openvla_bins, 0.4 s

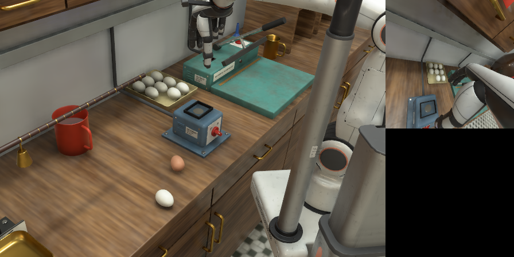R 28 -240 1304, -5 81 59, -24 -58 78, 114, tips 22 -1 177, 34 135 178, 9 134 178, -14 57 94, -30 55 85. Camera 1756, 6 -81 -59

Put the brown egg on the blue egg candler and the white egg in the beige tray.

122 152 124 130 96 105 154 128 137 128 128 118 128 128 121 128 128 128 127 128 128 128
